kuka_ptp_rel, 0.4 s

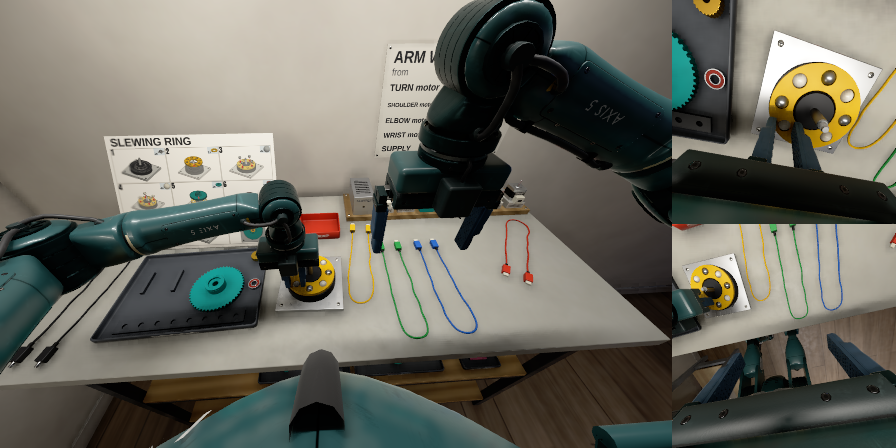R joints 95 39 -65 123 -70 111 -92, 327 -133 255, 0 0 -100, 0 -100 0, 110. L joints 76 28 -84 106 -102 93 -101, 412 68 55, 0 0 -100, 3 -100 0, 22. Torso joints 405. Base. Camera 113 -5 480, 75 -4 -66, -6 -100 0

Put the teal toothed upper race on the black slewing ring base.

R: PTP_REL {A1 0.02, A2 -0.06, A3 -0.02, A4 -0.01, A5 0.00, A6 0.00, A7 0.05}
L: PTP_REL {A1 1.51, A2 1.46, A3 1.35, A4 1.25, A5 2.00, A6 1.50, A7 -0.34}
